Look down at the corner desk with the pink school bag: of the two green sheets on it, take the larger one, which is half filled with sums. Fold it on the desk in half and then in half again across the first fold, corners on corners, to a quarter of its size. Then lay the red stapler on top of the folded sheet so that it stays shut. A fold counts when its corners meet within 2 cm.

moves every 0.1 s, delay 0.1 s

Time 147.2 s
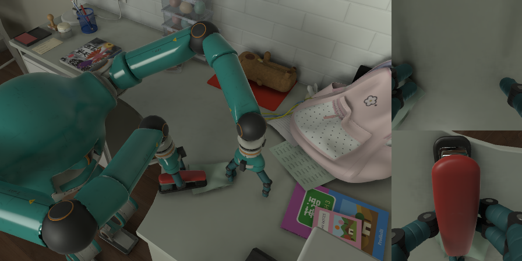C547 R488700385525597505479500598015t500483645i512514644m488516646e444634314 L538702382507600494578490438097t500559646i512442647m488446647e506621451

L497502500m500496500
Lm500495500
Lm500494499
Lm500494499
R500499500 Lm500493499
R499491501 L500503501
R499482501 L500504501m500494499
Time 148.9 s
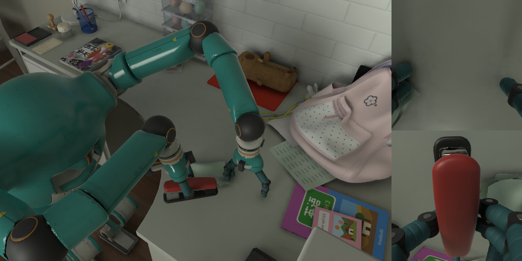C547 R494682367525597505481500598015t500483645i512514644m488516646e436627303 L537702382507600494578491438101t500559646i512442647m488439646e506621451

R507531484
R503533491 Lm500505501
R500528496
R500519498 Lm500506501
R500509500
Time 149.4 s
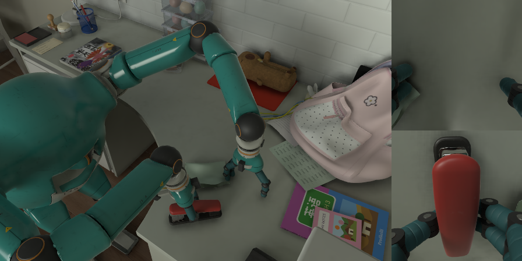C547 R497697359525597505481500598015t500483645i512514644m488516646e435636299 L537703382507600494578491438100t500559646i512442647m488440646e506621451

Lm500506501
Lm500506501
R500500500 Li500500499m500506501
Rt500512496i500489496m500489496
Rt500504499i500496499m500496499
Rt500499500i500501500m500501500 Lm500506502
Rt500498500i500502500m500502500 Li500500501
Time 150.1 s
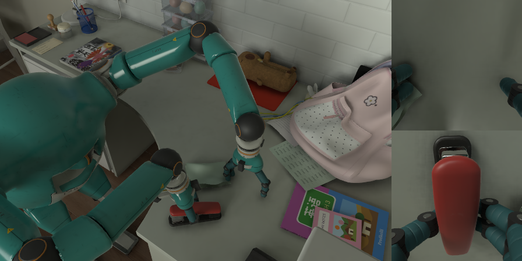C547 R498700359525597505481500598017t500482645i512515645m488517647e435637298 L537703382507600494578491438099t500559646i512443646m488442646e506621451

Rt500497500i500503500m500503500
Rt500496500i500504500m500504500
Rt500488500i500513501m500513500 Lm500506501
Rt500486500m500511500
hold
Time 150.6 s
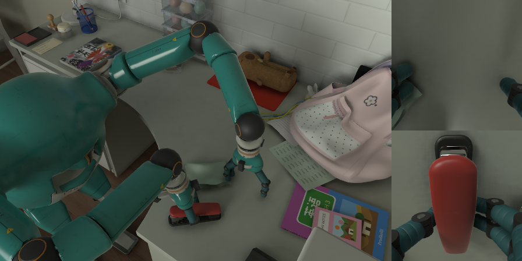C547 R497700359526597505481500598034t500473645i512523645m488526647e435637298 L537702382507600494578491438099t500559646i512443647m488442647e506621451

Rt500496500i500505501 Lm500506501
R500499500t500498500i500506501m500504500
R499491499t500490500i500514501m500512500
R497482499t500483500i500520500m500519500
R493475503501502499500
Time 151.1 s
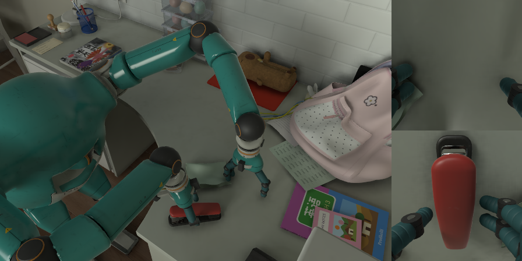C547 R497698359526597505481500598053t500464645i512534647m488534647e435636298 L537702382507600494578491438099t500559646i512443647m488443647e506621451

R488474509502503497500e492482497
R482482521503504495500
R478492531504505493500
R477498536504506493500t500499500 Lm500505501
R479500537504505493500
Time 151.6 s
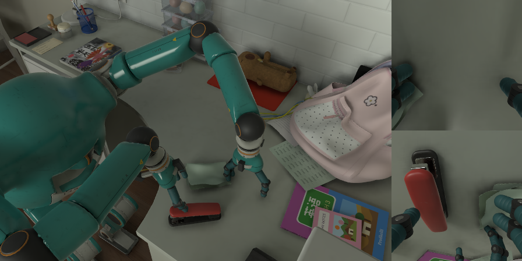C547 R489688367533594507487497599084t500449645i512550646m488550647e433629298 L537702382507600494578491438099t500559646i512443647m488443647e506621451

R483504538504503494500
R487508538505502494500e513498521
R491513538505501494500 Lm500504501
R494517536504500494500
R497516528503500496500
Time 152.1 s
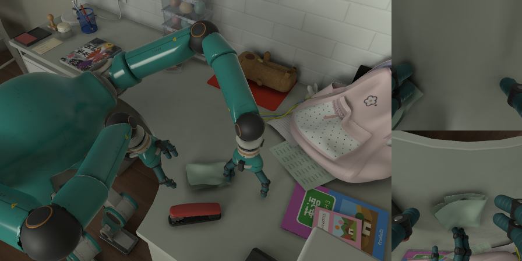C547 R481690388545588512492491599084t500449645i512550646m488550647e439628308 L537702382507600494578491438099t500559646i512443647m488443647e506621451

R500512518502500498500
R501507509501500499500
hold
hold
hold
hold
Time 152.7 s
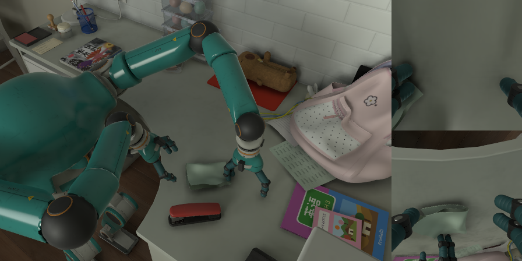C547 R480696397549586514492488599084t500449645i512550646m488550647e444632315 L537702382507600494578491438099t500559646i512443647m488443647e506621451

R507505503
R514511506 Lm500503502
R516514507
R515513506 Lm500503501
R512511504
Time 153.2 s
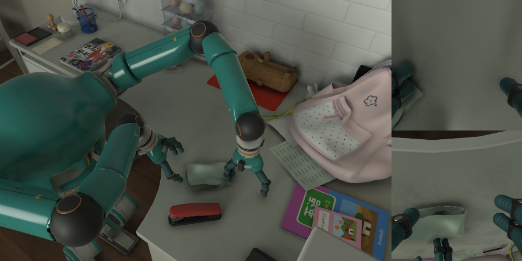C547 R486700399549586515492488599084t500448645i512550646m488550647e445635318 L537702382507600494578491438099t500559646i512443647m488443647e506621451

R508509502
R504507501
R501505500
hold
hold
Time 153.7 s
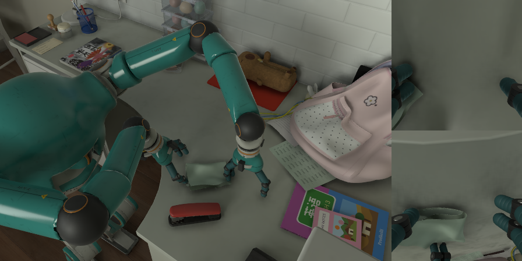C547 R489703400549586514492488599084t500448645i512550646m488550647e447638320 L537702382507600494578491438099t500559646i512443647m488443647e506621451

L501502500
L500502500
R500503500 L499502500
L497502500m500502500
L496502500
L496502500
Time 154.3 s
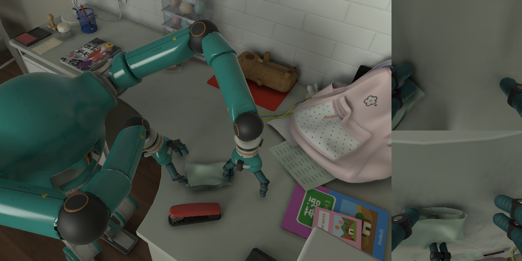C547 R489703400549586514492489599084t500448645i512550646m488550647e447638320 L536702382507600494578490438098t500559646i512443647m488445647e506621451

Rt500500501 L496502500m500499500
L496502500m500498500
Lm500497500
Lm500496500
Lm500496500
Lm500496500
Lm500496500
L500501501499500500500m500496500
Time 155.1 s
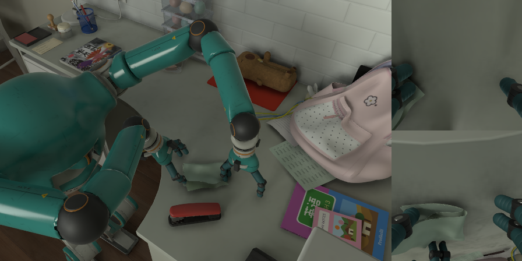C547 R489703400549586514492489599084t500448646i512550646m488550647e447638320 L535702382508599494578490438098t500559646i512443647m488444647e505620452

L501501501496500503500m500496500
L502500501492500506500e503509515
L502499502491500507500
L501499502491500506500m500501500
Rt500500499 L499499500m500502500
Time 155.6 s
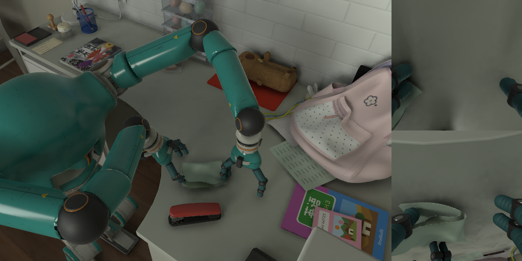C547 R489703400549586514492489599084t500448646i512550646m488550647e447638320 L535702382501599486578490439100t500558646i512442647m488440647e506623457

L497500500498500501500
L497500499
L498500500
hold
Rt500500501
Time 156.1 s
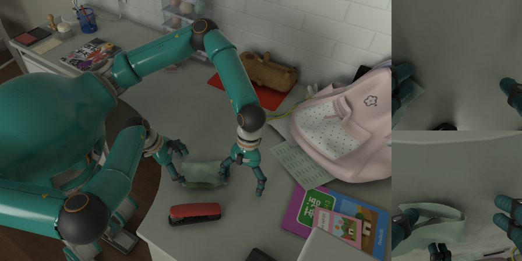C547 R489704400549586514492489599085t500448645i512550646m488550647e447638320 L534702382497598480579490439099t500559646i512443647m488442647e506623459

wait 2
R500505500 L500499499
R500506500 L500497499
hold
L500500500
L498500499
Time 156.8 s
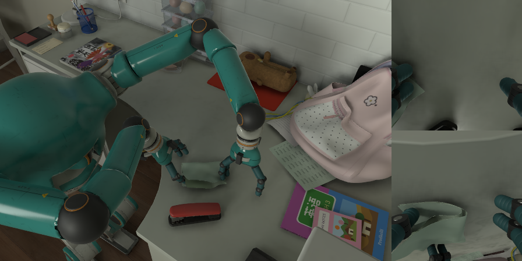C547 R489704400550586513492489599085t500448645i512550646m488550647e447638320 L533701382497598480579490439099t500559646i512443647m488442647e506623459

L495500499
R500506499
hold
hold
hold
R500503499t500500501 L500502499503500498500
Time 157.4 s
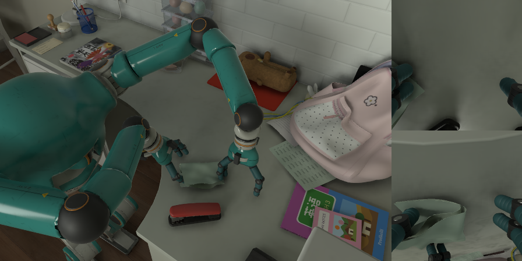C547 R489704400550586513492490599085t500448645i512550646m488550647e447638321 L532701382497598480579490439099t500559646i512443647m488442647e506623460

R500500499 L499504499507500495500
R499498499 L499504498508500494500
R496497499t500498501i500502501m500502500 L499503498508500493500
R488496499t500498500i500502500 L499503499508500494500e500498487
R480495498t500496499i500504500m500504500 L499502499506500495500
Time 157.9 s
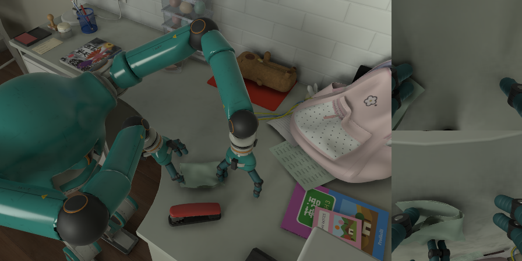C547 R488703400549586514492488599085t500448646i512551646m488550647e447638319 L532702381506599490578490438099t500559646i512443647m488442647e505620454

R476493493499500500500m500504500e495488495 L500502499
R477491487497500500500t500497499i500504500m500504500 L500502500501500499500m500501500
R484491483497499500500t500496500i500505500m500505500
R492493481499498500500
R499495484500498500500
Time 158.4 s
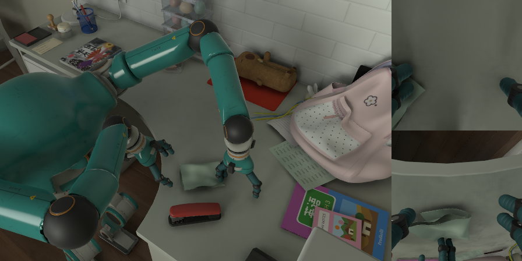C547 R477699395549586512491491599095t500443645i512556647m488555647e443632315 L531702381510599496578490438099t500559646i512443647m488442646e505620451

R502497489500498500500
hold
hold
R500500500
hold
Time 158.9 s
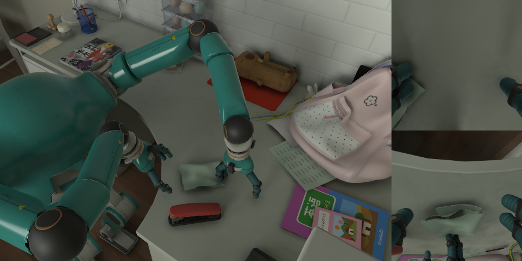C547 R477697390549586514488491599100t500441646i512558647m488558647e441632309 L531702381510599496578490438099t500559646i512443647m488442646e505620451

R501500500t500503500i500498500m500498500
R507498501t500506500i500497500 Lm500501501
R514497503t500505500i500497500
R521498505t500502500
R525500505t500508501i500492501m500493501
R522504503t500501500i500496500m500496500
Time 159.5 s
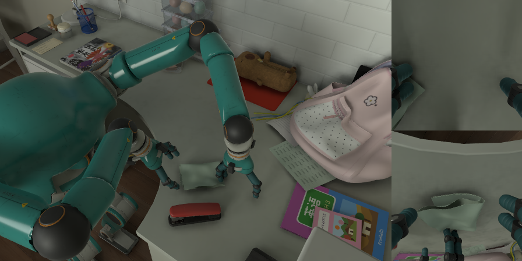C547 R484696391549586514488491599093t500446646i512555647m488556647e441632311 L531702381510599496578490438099t500559646i512443647m488442647e505620451

R516508500t500501500m500496500
R509511499t500500499i500498500 Lm500502500
R503513500t500511500i500491500m500492500
R500512500t500501500i500498500m500499500
R500510500t500497500i500502500
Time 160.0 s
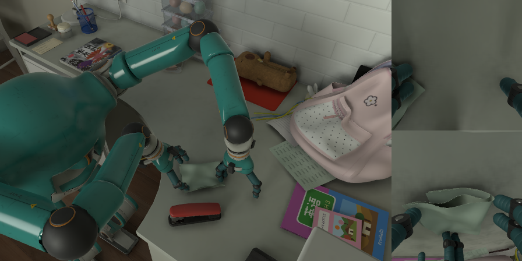C547 R490701392549586514488491599082t500450646i512549647m488550647e443636312 L531702381510599496578490438099t500559646i512443647m488442647e505620451

R500508500
R500506500
hold
R500503499500500501500
Rt500498500
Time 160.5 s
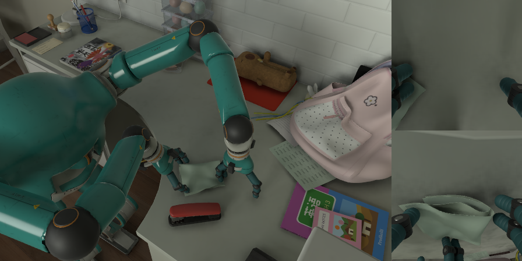C547 R490704392550586513488492599084t500449646i512550647m488550647e444638313 L531702381510599496578490438099t500559646i512443647m488443646e505620451

hold
Rt500501500i500498500m500498500
R500502497503499501500t500504500 Lm500501501
R499501496506497501500t500509500i500494500m500494500e493503484
R499501495507497501500t500517499i500488499m500488499
R500502496505497501500t500520498i500486499m500487499
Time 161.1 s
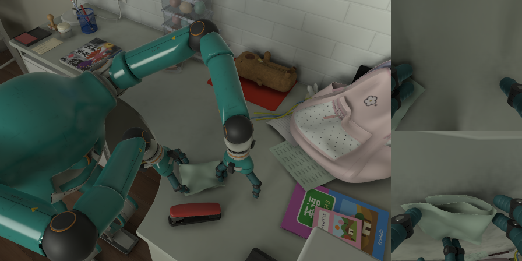C547 R490704391549586515487490599081t500451645i512549647m488549647e443638310 L531702381510599496578490438099t500559646i512443647m488443647e505620451

R500503498t500525496i500482498m500482498
R500502498t500522495i500482497m500482497
R500502497500501500500t500509498i500491499m500490499
R501502497499502500500t500493502i500502501m500500501
R502501498497502500500t500481504i500512502m500511502 Lm500501500
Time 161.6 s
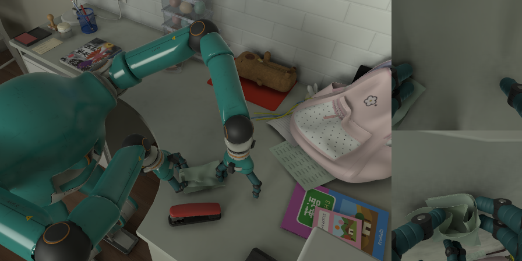C547 R489704389548585521484485598029t500480641i512526644m488527645e441639307 L531702381510599496578490438099t500559646i512443647m488443647e505620451

R502501498497502500500t500481504m500511502
Rt500483503i500508501m500509501
Rt500486502m500503500
Rt500488501
Rt500489500
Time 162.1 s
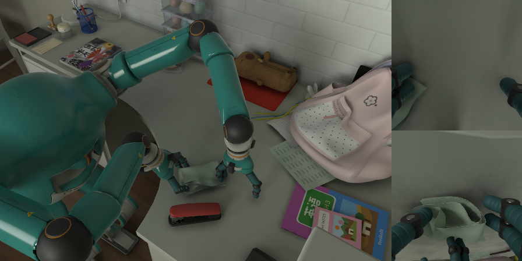C547 R490704389549586517486488598059t500463645i512538647m488539647e442638308 L531702381510599496578490438099t500559646i512443647m488443647e505620451

Rt500491500
hold
Rt500495501
hold
Rt500498501i500499500m500499500
Rt500504500i500496500m500496500 Lm500500501
Rt500509499i500493499m500493499 Lm500500501
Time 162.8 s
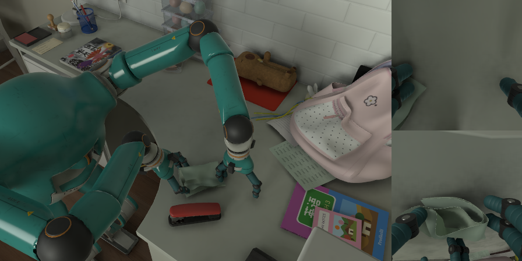C547 R490703389549586517486489598063t500458646i512538647m488538647e442638308 L531702381510599496578490438099t500559646i512443647m488443647e505620451

Rt500512499i500491499m500491499 Lm500499500
Rt500509499
Rm500495500
Rt500503500i500497500m500496500
Rt500502500m500498500
hold
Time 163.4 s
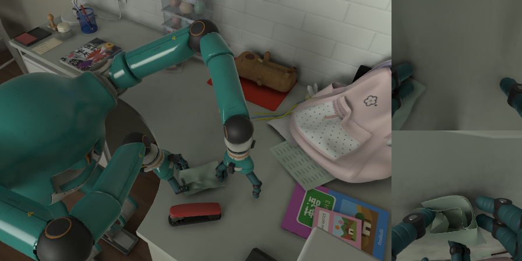C547 R490704388549586517487489598043t500467645i512528646m488528646e442638308 L531702381510599496578490438099t500559646i512443647m488442647e505620451

hold
R500502501t500499501i500502501m500501501 Lm500501500
R499502503t500500501i500503501m500502501
R499502504t500492501i500512501m500511501
R499502504t500497500i500505500m500505500
R500502504t500492500i500510500m500510500
R500502504t500496500i500502499m500502499 Lm500500501
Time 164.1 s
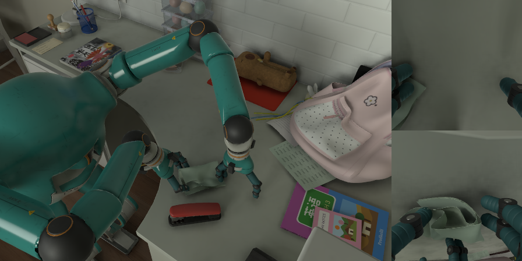C547 R490704390549586517487489598055t500463645i512535647m488535647e442638309 L531702381510599496578490438099t500559646i512443647m488443646e505620451

R499502504t500488500i500510500m500509500 L501500500
R499502503t500493501i500502500m500501500 L500498500
R499498503t500485500i500509500m500509500 L501494500499500500500
R499494502t500489500i500502500m500502500 L504489501498500501500
R498487504t500487499i500510500m500510500 L510485500
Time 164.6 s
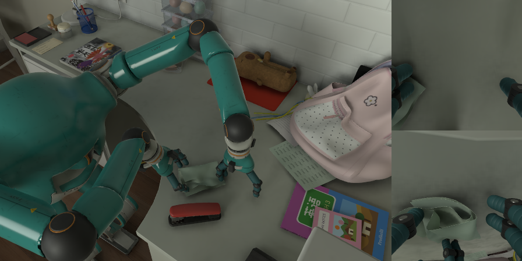C547 R489703391548586517487488598071t500454646i512542647m488542647e443638311 L531701381510599496578490438099t500559646i512443647m488442647e505620451

R495481507t500499500i500504500m500504500 L515485499498500501500
R489478508t500496500i500511500m500511500 L521487498
R482477509t500502501i500502500m500503500 L527491497e504507491
R477480506t500496500i500508499m500509499 L524495497
R473485503i500506499 L517499498
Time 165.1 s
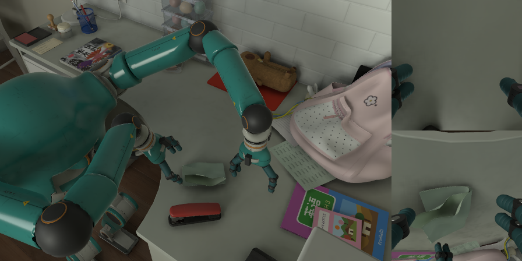C547 R484693395548586517487488598092t500444645i512552647m488553647e442632312 L541694380508599493578489438099t500559646i512443647m488442647e505620450

R475490500i500505500e495487500 L509500499500500500500
R482495499m500502500
R490498499
hold
hold
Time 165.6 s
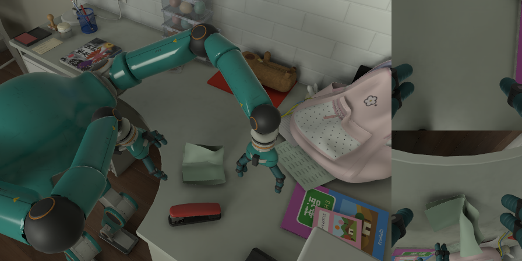C547 R473688395549586517487488598100t500441645i512558647m488558646e440626312 L546694380508599493578490438099t500559646i512443647m488442647e506622448

hold
hold
hold
hold
hold
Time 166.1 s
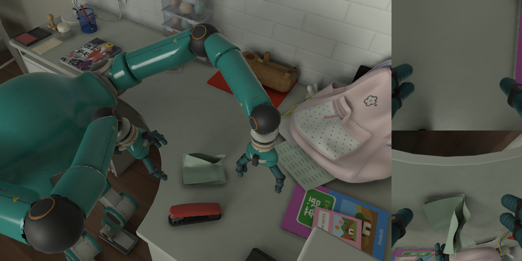C547 R473688395548586517487488598100t500441645i512558647m488558647e440626312 L546694380508599493578490438099t500559646i512443647m488442647e506622448

hold
hold
hold
hold
hold
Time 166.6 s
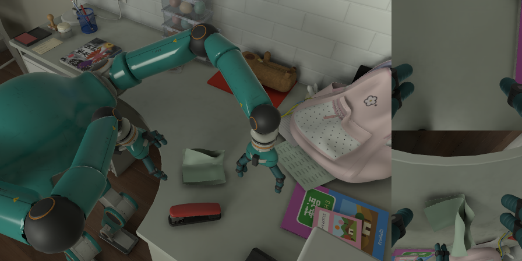C547 R473688395548586517487488598100t500441645i512558647m488558647e440626312 L546694380508599493578490438099t500559646i512443647m488442647e506622448

R499498492499500502500t500498500i500503500m500502500
R499495482497500505500t500492500i500510500m500510500
R502493472496500507500t500492500i500510500
R506491467495500509500t500498500i500502500m500502500
R512491467494500511500t500493500i500506500m500506500
